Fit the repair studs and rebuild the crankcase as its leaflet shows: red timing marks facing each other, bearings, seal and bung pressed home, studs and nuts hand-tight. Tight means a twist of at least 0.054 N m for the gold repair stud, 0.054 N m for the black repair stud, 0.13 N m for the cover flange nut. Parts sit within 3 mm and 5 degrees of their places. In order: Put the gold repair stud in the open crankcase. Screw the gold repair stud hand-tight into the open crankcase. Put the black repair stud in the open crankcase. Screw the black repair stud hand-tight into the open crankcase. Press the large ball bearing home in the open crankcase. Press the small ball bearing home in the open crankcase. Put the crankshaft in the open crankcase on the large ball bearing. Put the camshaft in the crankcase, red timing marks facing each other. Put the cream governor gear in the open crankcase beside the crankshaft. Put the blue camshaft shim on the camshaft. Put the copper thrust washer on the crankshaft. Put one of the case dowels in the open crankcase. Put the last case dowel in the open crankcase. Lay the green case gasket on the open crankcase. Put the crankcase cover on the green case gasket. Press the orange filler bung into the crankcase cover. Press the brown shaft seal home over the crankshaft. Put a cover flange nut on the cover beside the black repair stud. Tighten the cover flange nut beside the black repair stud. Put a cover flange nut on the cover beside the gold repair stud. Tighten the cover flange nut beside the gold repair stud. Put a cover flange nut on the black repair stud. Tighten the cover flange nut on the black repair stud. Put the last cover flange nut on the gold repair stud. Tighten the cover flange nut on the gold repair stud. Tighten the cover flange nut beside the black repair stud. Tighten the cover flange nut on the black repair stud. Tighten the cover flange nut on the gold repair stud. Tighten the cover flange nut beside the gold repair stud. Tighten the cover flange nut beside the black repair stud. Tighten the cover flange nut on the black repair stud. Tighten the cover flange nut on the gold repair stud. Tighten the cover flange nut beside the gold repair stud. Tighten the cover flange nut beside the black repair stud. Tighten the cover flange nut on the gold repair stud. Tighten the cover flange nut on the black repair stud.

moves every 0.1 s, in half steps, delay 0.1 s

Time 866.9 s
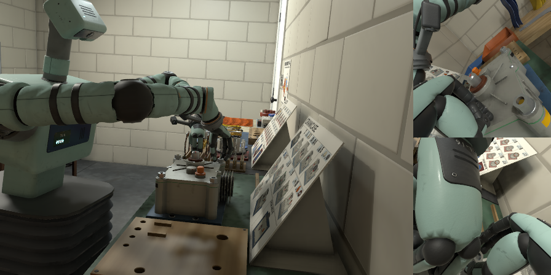C510 R515562524500600501572500569022t513522604i518556605m503557605e463515442 L495564524498595470480529594000t518463567i515460604m505463562e461512622

hold
hold
R500500498500466500500i500501500
R500500496500434500500
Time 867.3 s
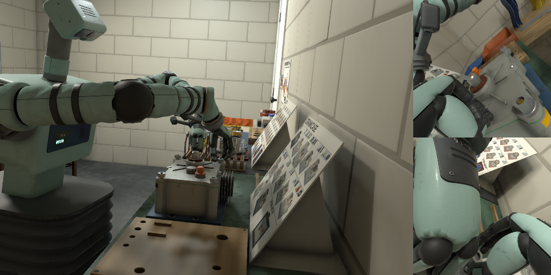C510 R515562524499600500569500572022t513522604i518556605m503557605e463515442 L495564524498595470480529594000t518463567i515460604m505463562e461512622

R502502496500424500500
R500504498500428500500
R498502498500454500500
hold
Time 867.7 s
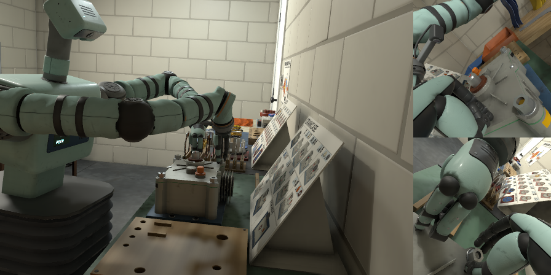C510 R515563524499600500523500597023t513522604i518557605m503557605e464525446 L496564524498595470480529594000t518463567i515460604m505463562e461512622

hold
hold
R500498498 L498502502
L498486506
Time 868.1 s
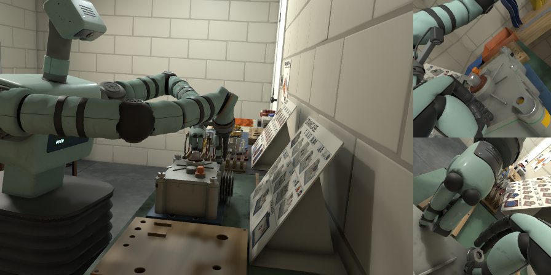C510 R515563524499600500520500598023t513522604i518557605m503557605e464526447 L495564524498596470480529594000t518463567i515460604m505463562e461512622

L497456516502496500500
L494428528504490500500
L491424543506482502500
L492432553508474503500
